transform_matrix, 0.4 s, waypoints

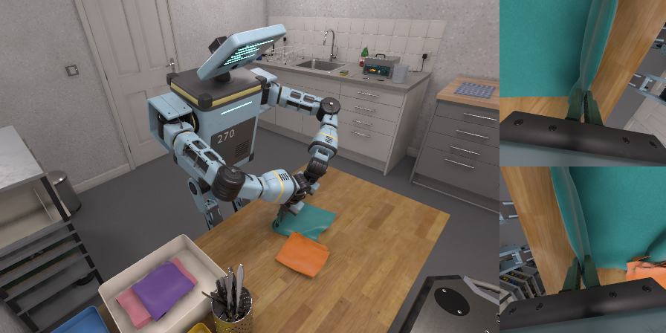R 365 1 815, -37 -6 -93, 92 16 -37, 9. L 337 160 813, -39 -6 -92, -91 -16 39, 7. Base. Camera 917 -710 1651, -61 58 -54, 71 70 -4
right matrix: -0.170 0.915 -0.366 0.365 0.985 0.158 -0.063 0.001 0.001 -0.371 -0.929 0.815; gripper: 0.009
left matrix: 0.170 -0.907 -0.385 0.337 -0.985 -0.158 -0.064 0.160 -0.003 0.391 -0.921 0.813; gripper: 0.007
base: 0.000 0.000 0.000

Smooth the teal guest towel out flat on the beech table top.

right matrix: -0.171 0.841 -0.513 0.376 0.985 0.143 -0.093 0.002 -0.005 -0.521 -0.853 0.810; gripper: 0.008
left matrix: 0.169 -0.826 -0.537 0.352 -0.986 -0.147 -0.084 0.162 -0.009 0.544 -0.839 0.808; gripper: 0.006
